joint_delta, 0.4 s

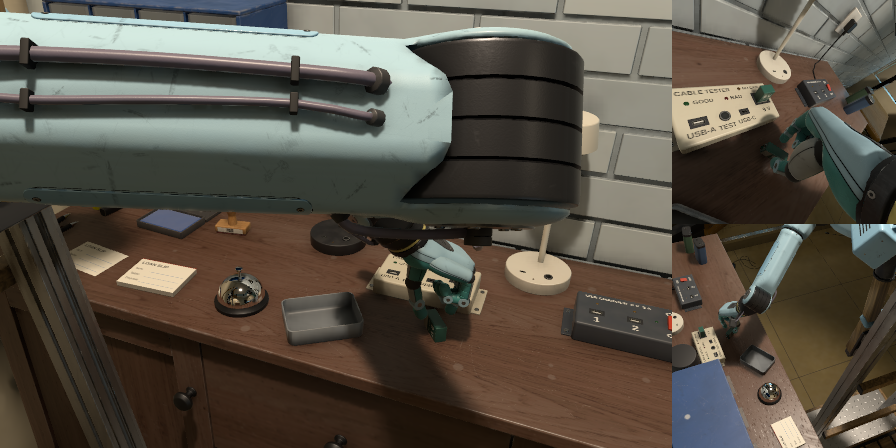R joints -19 91 61 105 41 -68 -71, 497 479 843, 0 0 -100, 81 59 0, 15, tips 15 26 124, 15 68 125, 7 44 74, -10 40 66, -22 40 59. Torso joints 797. Camera 625 -207 1347, -33 81 -48, 92 38 0

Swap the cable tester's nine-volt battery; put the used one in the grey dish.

R496516488486483511502493t500504500i500494500m500500501r500500500l500500500
